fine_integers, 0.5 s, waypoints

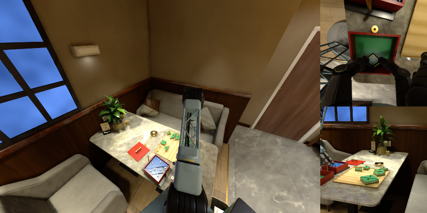R 256 -278 144, 0 1 -100, 42 -91 -1, 25, tips 0 -25 176, 30 125 157, 0 23 178, -30 125 157. Base. Camera 9 148 1172, 67 -50 -55, -60 -80 0
25550,-27768,14361,-30622,-6740,-71,2452,0,-2490,17607,3034,12455,15673,0,2292,17830,-3034,12501,15651,0,0,0

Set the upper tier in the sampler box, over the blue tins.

25151,-27970,12561,-30683,-6742,18,2444,0,-2436,17600,3034,12386,15762,0,2254,17861,-3034,12558,15638,65,-2,-3
